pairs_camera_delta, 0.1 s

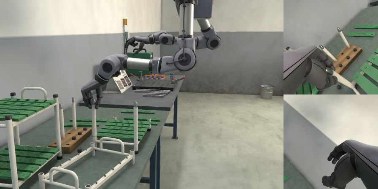R -71 -280 1884, -63 76 17, -77 -59 -23, 43, tips 15 18 124, 23 76 125, 5 76 125, -11 40 66, -27 38 59. L -223 51 1356, -1 97 23, 89 11 -43, 12, tips 15 -31 124, 21 -59 126, 5 -57 125, -12 -42 56, -28 -39 51. Base. Camera 556, 0 -98 -21

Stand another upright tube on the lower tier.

R: position x=+0 y=+0 z=+0 grip=+1 thumb thumb_x=+0 thumb_y=+0 thumb_z=+0 index index_x=+0 index_y=+1 index_z=+0 middle middle_x=+0 middle_y=+0 middle_z=+0 ring ring_x=+0 ring_y=+0 ring_z=+0 little little_x=+0 little_y=+0 little_z=+1 | L: position x=+0 y=+4 z=+1 rotation rx=+0.0 ry=+0.0 rz=+0.1 grip=+2 thumb thumb_x=+0 thumb_y=+1 thumb_z=+0 index index_x=+0 index_y=+0 index_z=+0 middle middle_x=+0 middle_y=-1 middle_z=+0 ring ring_x=+0 ring_y=+1 ring_z=+1 little little_x=+0 little_y=+1 little_z=+0 | base forward=+0 left=+0 turn_left=+0.0
